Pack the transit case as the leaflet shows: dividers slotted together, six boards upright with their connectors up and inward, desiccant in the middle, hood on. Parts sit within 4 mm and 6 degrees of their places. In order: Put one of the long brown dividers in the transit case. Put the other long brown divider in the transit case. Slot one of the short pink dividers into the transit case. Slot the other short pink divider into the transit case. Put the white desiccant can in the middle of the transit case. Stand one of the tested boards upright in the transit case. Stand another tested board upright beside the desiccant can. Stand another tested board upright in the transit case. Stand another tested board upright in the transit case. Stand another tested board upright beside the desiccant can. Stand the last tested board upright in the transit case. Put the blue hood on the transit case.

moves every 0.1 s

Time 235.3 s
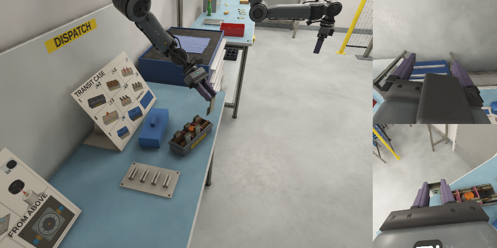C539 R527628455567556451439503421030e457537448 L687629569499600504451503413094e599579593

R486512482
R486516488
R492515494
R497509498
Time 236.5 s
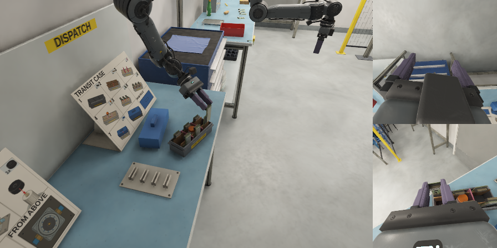C539 R522635449568554451440503420030e457539449 L687629569499600504451503413094e599579593

R498506500499499500500
R497511499
R498512500
R500511500
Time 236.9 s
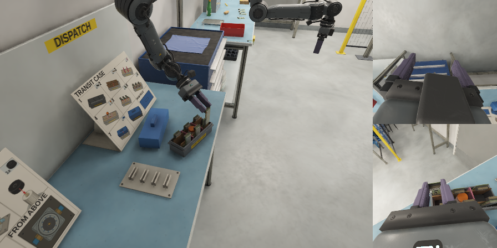C539 R521639449569553451441503419030e457541451 L687629569499600504451503413094e599579593

R500511499
R500511499
R499510500
R500510500
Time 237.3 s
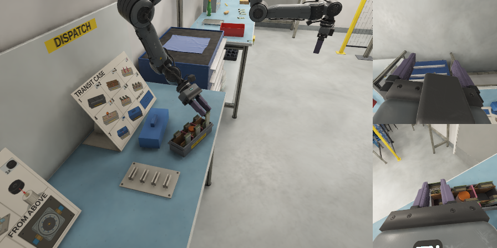C539 R521643449569553451441502419030e458544453 L687629569499600504451503413094e599579593

R501510500
R500509500
R500508500
R499507500
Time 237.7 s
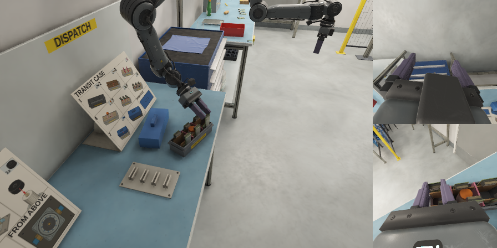C539 R521648449569553451441502419030e459547456 L687629569499600504451503413094e599579593

R500507500
R500506500
R500503500
hold
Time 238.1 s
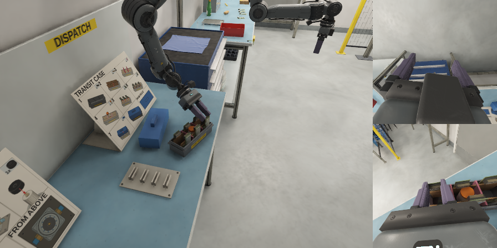C539 R521650449569553451441503419030e460548457 L687629569499600504451503413094e599579593

hold
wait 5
R500502500
R499503501499501500500
R499504501
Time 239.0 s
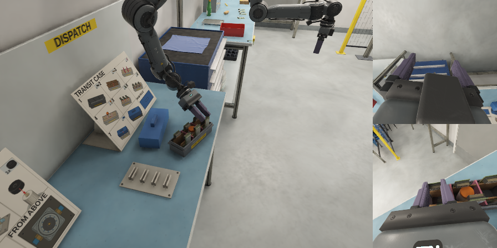C539 R521651449569553450440502420030e460549458 L687629569499600504451503413094e599579593

R500504501
hold
R500501501
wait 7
R500501501501500500515
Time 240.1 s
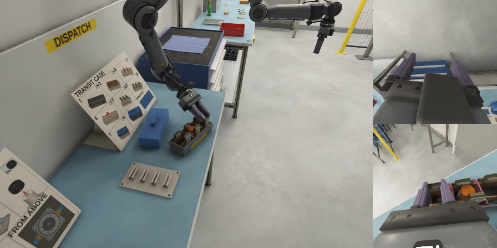C539 R521651449569553450440502420030e460550459 L687629569499600504451503413094e599579593

R500501501501500500510
hold
R500501501
hold
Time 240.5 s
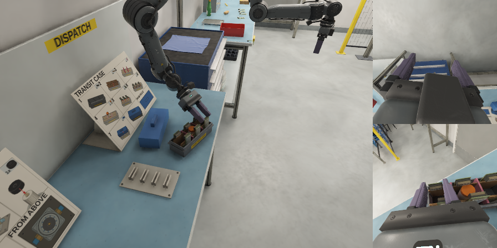C539 R521652450569553450440502420040e460550459 L687629569499600504451503413094e599579593

hold
hold
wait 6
R500496500
R500491500
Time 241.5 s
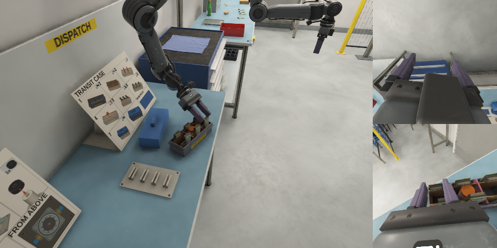C539 R521650450569553450440503420040e460549458 L687629569499600504451503413094e599579593

R500483500
R499478500501500500500
R492483496505500505500
R486489492508500510500
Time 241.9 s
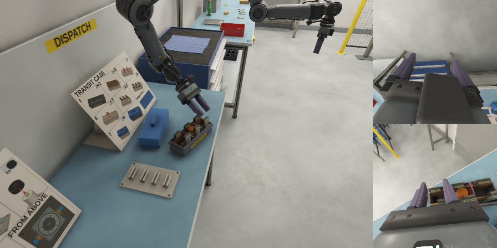C539 R518643449565559453440503420040e458542452 L687629569499600504451503413094e599579593

R482492490509500512500
R482494492510501512500
R483498494511501512500
R486502495511500512500
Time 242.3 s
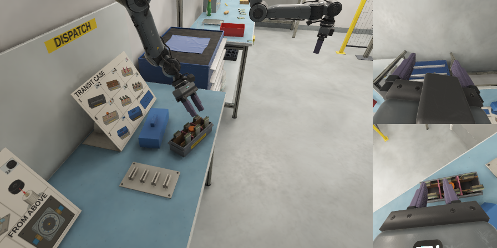C539 R512641445552577463438504421040e460528437 L687629569499600504451503413094e599579593

R486505495510500513500
R486505495510500513500
R486504496510500512500
R487503496510500512500
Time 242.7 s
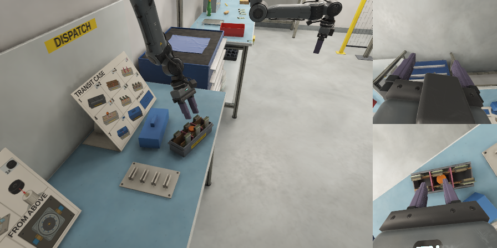C539 R506643442536590476438504422040e465518427 L687629569499600504451503413094e599579593

R493502498
R498500498502500503500
hold
R500500499500500500500
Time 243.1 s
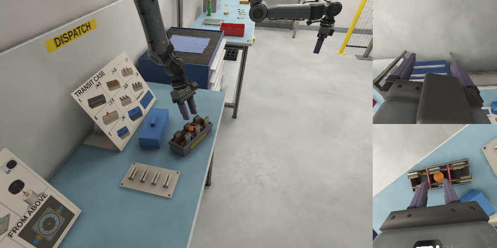C539 R505643441532592479437504422040e468515424 L687629569499600504451503413094e599579593

R500500500
R500500501
hold
hold
hold
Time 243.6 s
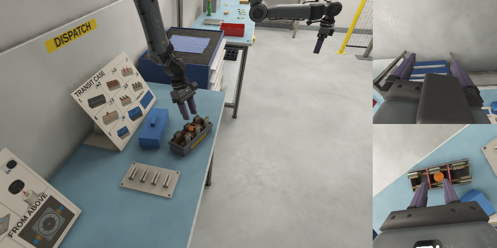C539 R505643442532592479437504422040e468515424 L687629569499600504451503413094e599579593

R490499502502507502496
R481499503504514504500
R478498504504517504500
R478498504504517504506
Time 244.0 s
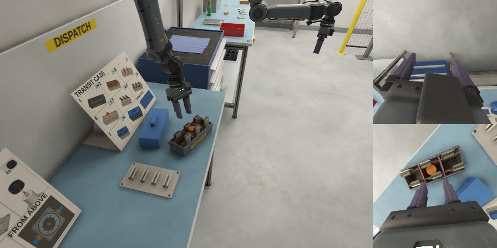C539 R497643442523595478423504437037e468513424 L687629569499600504451503413094e599579593

R478499505505516504500
R480500505506516504500
R480499505506517503500
R479498505505517503500
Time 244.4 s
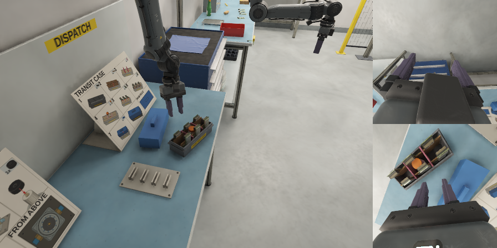C539 R488642444513597482409504459036e470510422 L687629569499600504451503413094e599579593

R477499506506516503500
R477502507506516502500
R476504507506516502500
R475504508506516501500
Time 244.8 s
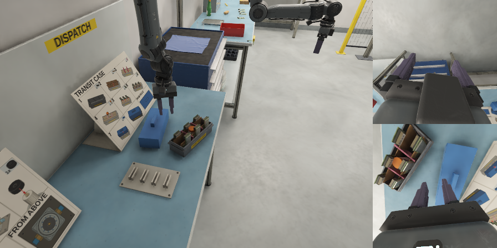C539 R477644446506599488402504483036e471508421 L687629569499600504451503413094e599579593

R476503506506516501500
R476502506507517501500
R476502507507517500500
R478503507506515500500
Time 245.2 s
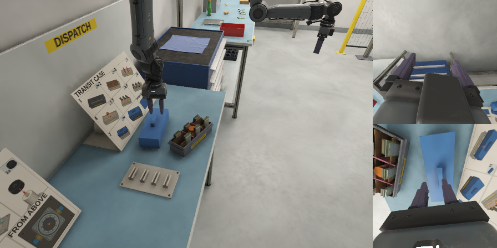C539 R466645448503600497400504509036e470508421 L687629569499600504451503413094e599579593

R487509505503509500500
R496513502
R500510500
hold
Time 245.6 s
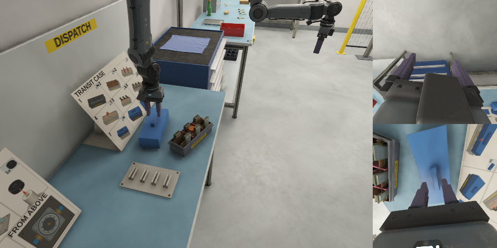C539 R464649449503600498401504514036e468511423 L687629569499600504451503413094e599579593

hold
hold
hold
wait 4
R499508499
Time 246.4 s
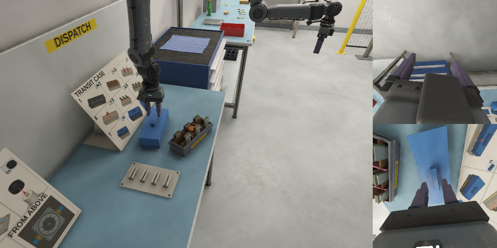C539 R464649449503600498401503514036e468511423 L687629569499600504451503413094e599579593

R498516498
R499518500
R500515500
R500511500
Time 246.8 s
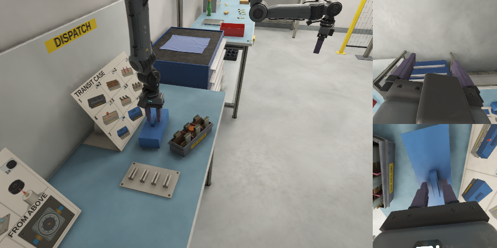C539 R463657448503600498401504514036e465516427 L687629569499600504451503413094e599579593

R500508499
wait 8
R500500500500500500492
hold
hold
hold
hold
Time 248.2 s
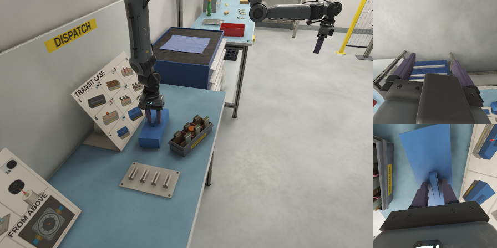C539 R463658448503600498401504514036e465518428 L687629569499600504451503413094e599579593

hold
hold
R500500500500500500492
hold
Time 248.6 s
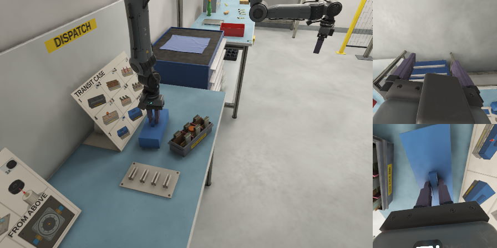C539 R463658448503600498401504514021e465518428 L687629569499600504451503413094e599579593

R500500500500500500492
hold
R500500500501500500493
hold
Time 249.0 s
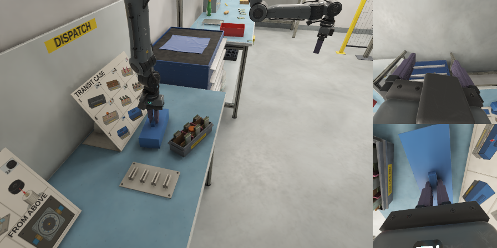C539 R463658448503600499401504514016e465518428 L687629569499600504451503413094e599579593

hold
R500501501500500500500
hold
hold
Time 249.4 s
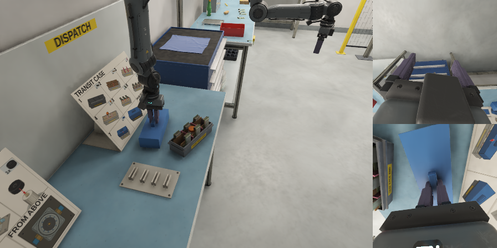C539 R463658448503600498401504514016e465518428 L687629569499600504451503413094e599579593

R500497500
R500493500
R499491499
R499489499
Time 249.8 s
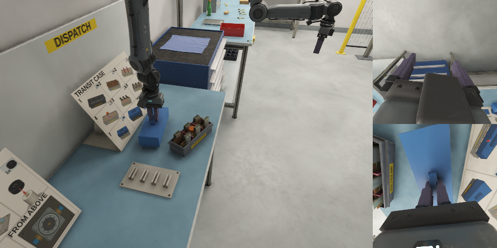C539 R463655448503600499401503514016e465516427 L687629569499600504451503413094e599579593

R502483499500503500500
R504477500500505500500
R504475501500505500500
R506475501500506500500
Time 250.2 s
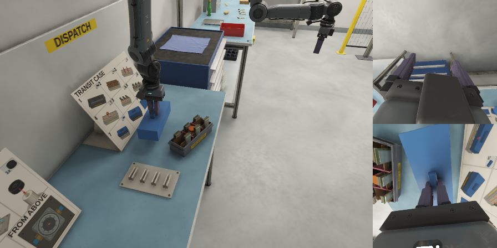C539 R465645448503600498402503521016e469509422 L687629569499600504451503413094e599579593

R511479501500510500500
R515484500500514499500
R517486500500516499500
R518486501500517500500
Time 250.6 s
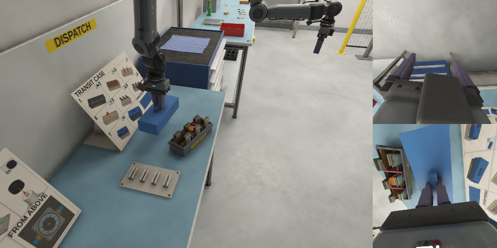C539 R471638448503600497409504541016e474503418 L687629569499600504451503413094e599579593

R518485501500517500500
R518486501500515500500
R518490500500511500500
R520495500500507500500
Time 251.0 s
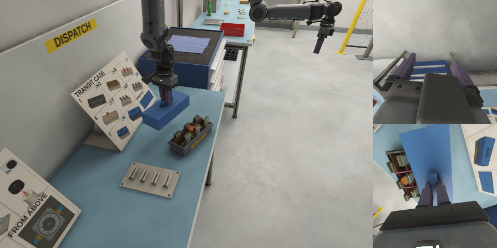C539 R478633449502600497419504559016e479498415 L687629569499600504451503413094e599579593

R520498501500505500500
R519499501501504500500
R512499500
hold
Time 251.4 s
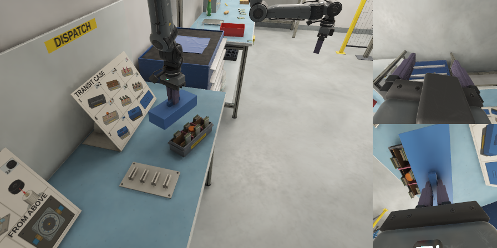C539 R485632449502600497422503563016e480497415 L687629569499600504451503413094e599579593

hold
hold
hold
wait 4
R511500490
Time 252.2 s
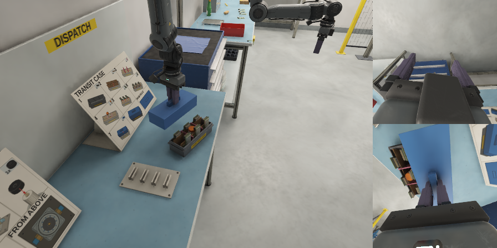C539 R485632449502600497422503563016e480497415 L687629569499600504451503413094e599579593

R523499480
R530499475
R529500476
R525500480
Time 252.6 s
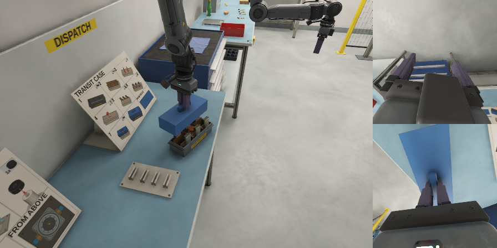C539 R498633438502600497422503563016e482495414 L687629569499600504451503413094e599579593

R521500484
R515500488
R511500492
R506502496
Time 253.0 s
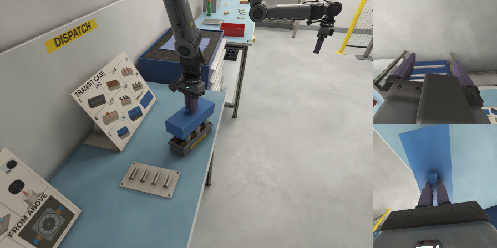C539 R504633434502600497422503563016e482495414 L687629569499600504451503413094e599579593

R503505498
R501509499
R500512499
R500513500
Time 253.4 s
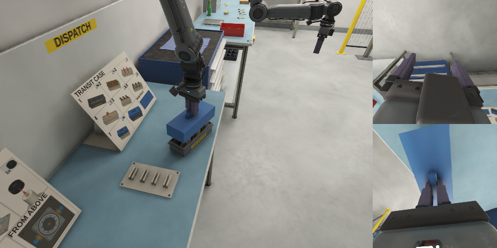C539 R504637433502600497422503563016e479500415 L687629569499600504451503413094e599579593

R499513500
R500511500
R500509501
R500507500
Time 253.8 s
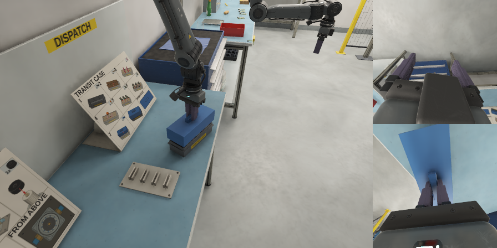C539 R504642434502600497422503563016e476506417 L687629569499600504451503413094e599579593

R500504500
R501502500
hold
hold
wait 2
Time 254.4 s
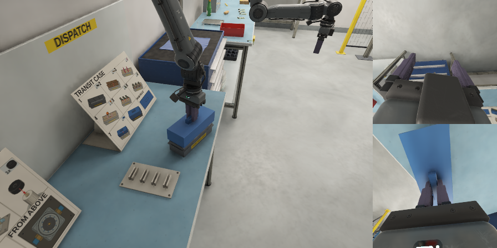C539 R504643434502600497422503563016e475507418 L687629569499600504451503413094e599579593

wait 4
R500501499
R500502498
R500502499
R500502500
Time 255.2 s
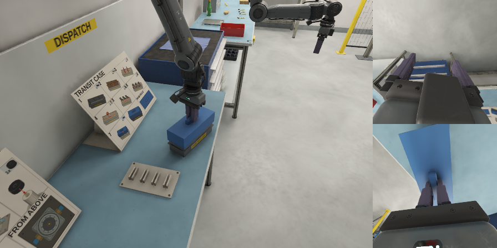C539 R504644433502600497422503563016e475508418 L687629569499600504451503413094e599579593

hold
hold
R500500500
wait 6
R500501500
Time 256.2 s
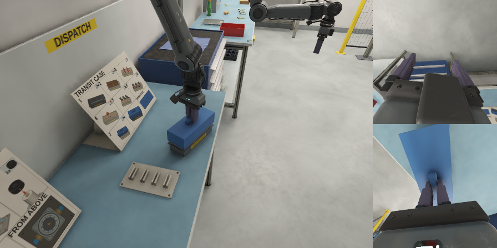C539 R504644433502600497422503563016e475509418 L687629569499600504451503413094e599579593

R500502500
R500503500
R499503500
R499503500
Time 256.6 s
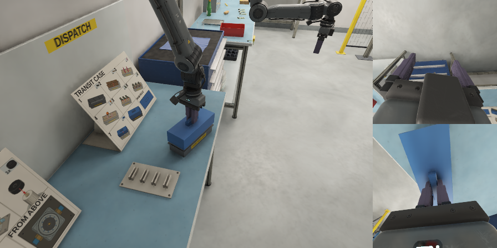C539 R504646433502600497422503563016e474510419 L687629569499600504451503413094e599579593

R500503500
hold
hold
hold
R500501500
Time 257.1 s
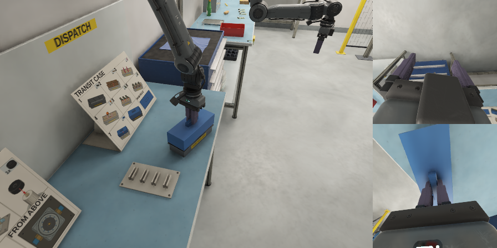C539 R504647433502600497422503563016e474511419 L687629569499600504451503413094e599579593

R500503500
R500503500
R500502499
R500502500
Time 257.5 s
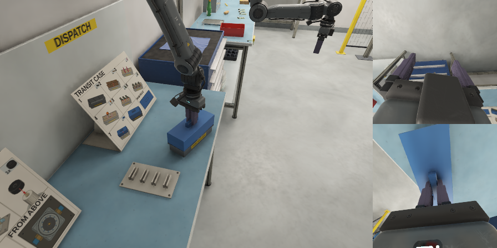C539 R504648433502600497422503563016e473512420 L687629569499600504451503413094e599579593

R500502500
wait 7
R500503500500500500522
hold
hold
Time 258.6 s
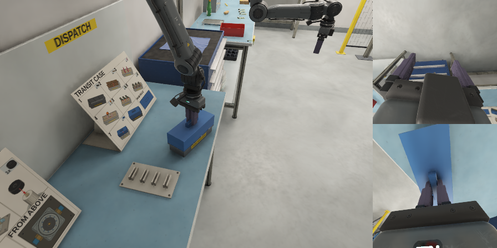C539 R504648433502600497422504563017e473513420 L687629569499600504451503413094e599579593

hold
hold
hold
R501497500500500500519
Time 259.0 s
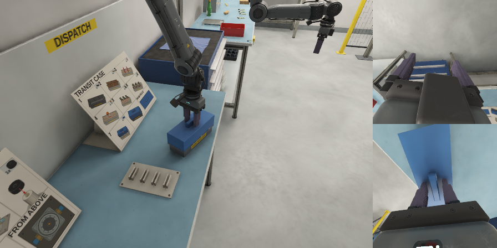C539 R504649433502600497422504563045e473513420 L687629569499600504451503413094e599579593

R501492501
R500486500500500500528
R499479500
R499470500500500500524
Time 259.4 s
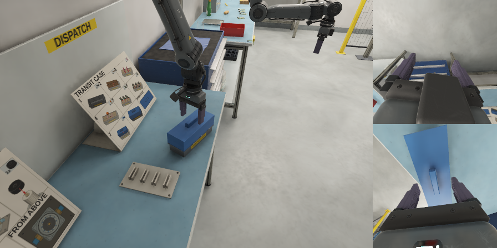C539 R504641434502600497422504563087e476507418 L687629569499600504451503413094e599579593

R500462499
R500459499
R500460500e532454489
R500464500
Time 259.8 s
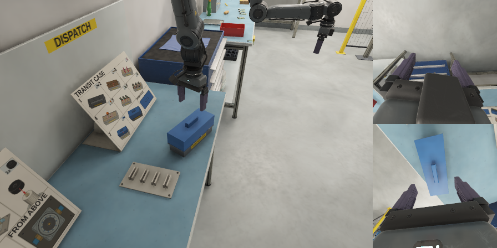C539 R504623433502600496422504563094e488487412 L687629569499600504451503413094e599580593

R501471501
R501481500
R500492500
hold
